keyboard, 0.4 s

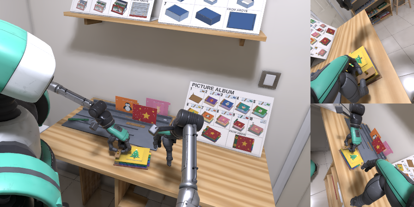R 68 511 614, 0 100 -2, -39 2 92, 86, tips 16 -4 124, 24 97 126, 6 97 125, -10 41 66, -21 39 60. L -111 648 761, -3 100 -7, -100 -2 10, 5, tips 18 -32 105, 18 -61 106, 6 -45 63, -10 -43 56, -22 -42 51. Base. Camera 679, 3 45 89, 100 -8 0

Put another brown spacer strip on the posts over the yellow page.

R> x1 L> f2 z4 thumb -1 10 3 index -2 -11 3
